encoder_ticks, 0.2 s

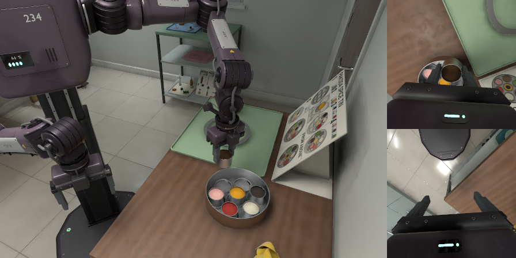R joints 6 -4 -41 106 2 -114 40, 374 36 132, 0 0 -100, 0 100 0, 110. L joints 64 84 -84 102 -72 -6 115, 378 449 113, -1 0 -100, -14 99 0, 49. Torso joints 829. Base. Camera 883 113 689, -72 33 -61, 42 91 -1
2119,1998,1579,3256,2071,754,2498,110,2781,3005,1094,3207,1230,1976,3352,49,829,0,0,2048

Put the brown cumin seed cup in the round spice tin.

2118,1999,1578,3256,2071,755,2499,110,2814,2944,1070,3161,1222,1970,3367,43,830,0,0,2048
